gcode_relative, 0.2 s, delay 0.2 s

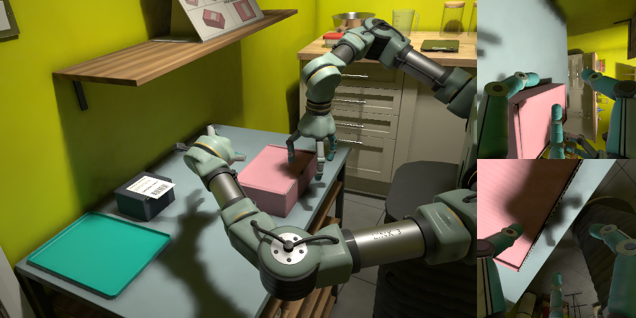R 442 4 910, 7 0 -100, -100 -2 -7, 104, tips 0 -60 147, 52 30 147, -52 30 147. L 659 112 957, 40 -82 -42, 42 -24 88, 66, tips 0 48 147, 32 -18 147, -34 -19 147. Base. Camera 159 848 1413, 46 -75 -48, -87 -48 -8

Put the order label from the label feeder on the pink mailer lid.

T1 G91 G1 X0.0 Y0.0 Z0.0 A0.0 B0.0 C0.0 S104.3
T2 G91 G1 X11.6 Y28.3 Z-6.7 A-0.4 B-2.9 C1.9 S36.0
T2 M100 (thumb) 0.0 -7.6 0.1
T2 M100 (index) 0.0 0.5 0.1
T2 M100 (middle) 0.6 0.7 0.0
